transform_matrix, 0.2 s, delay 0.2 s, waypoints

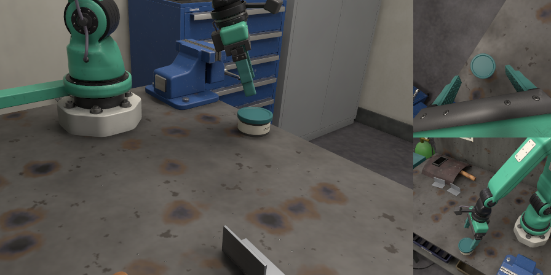R 214 228 110, 23 25 -94, 73 -69 0, 96. Camera 759 -332 359, -69 58 -44, 63 78 4
matrix: 0.646 0.727 0.234 0.214 0.683 -0.687 0.249 0.228 0.341 -0.001 -0.940 0.110; gripper: 0.096

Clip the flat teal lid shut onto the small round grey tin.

matrix: 0.645 0.727 0.236 0.204 0.683 -0.687 0.248 0.216 0.342 0.001 -0.940 0.143
